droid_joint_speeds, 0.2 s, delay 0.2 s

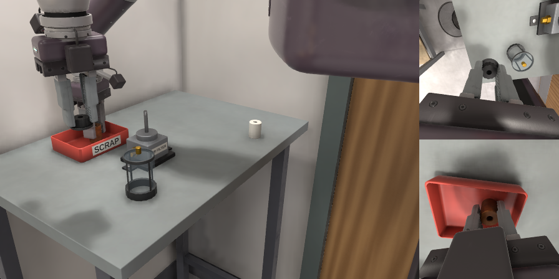R joints 2 102 -2 30 0 50 -2, 596 -205 31, 0 0 -100, 0 -100 0, 29. L joints -23 45 28 82 0 25 167, 449 26 172, 0 0 -100, -59 -81 0, 25. Torso joints 927. Base. Camera 81 495 389, 28 -86 -42, -95 -32 1

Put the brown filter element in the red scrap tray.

[0.00, -0.15, 0.09, 0.14, 0.00, -0.08, 0.00, 0.43, 0.00, 0.00, 0.00, 0.00, 0.00, 0.00, 0.00, 1.00, 0.001, 0.000, 0.000, 0.00]
